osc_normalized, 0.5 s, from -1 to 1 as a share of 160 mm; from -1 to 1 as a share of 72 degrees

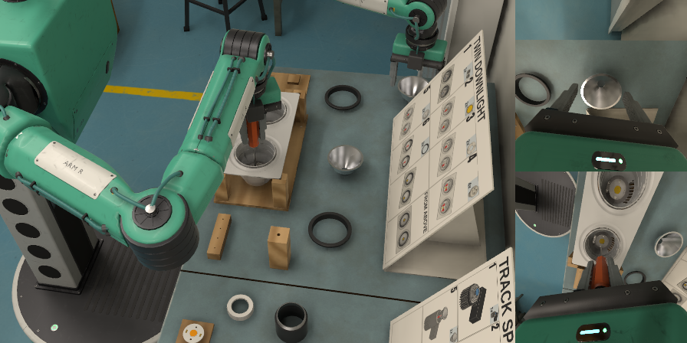R 492 -58 950, -1 0 -100, 90 44 -1, 25. L 807 251 853, 0 0 -100, 98 -17 0, 87. Base. Camera 738 -957 1868, -18 65 -74, 98 19 -6

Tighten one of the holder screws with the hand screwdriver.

[-0.010, 0.003, 0.001, 0.000, 0.000, 0.000, 1.00, 0.000, 0.000, 0.000, 0.000, 0.000, 0.000, -0.57, 0.000, 0.000, 0.000]
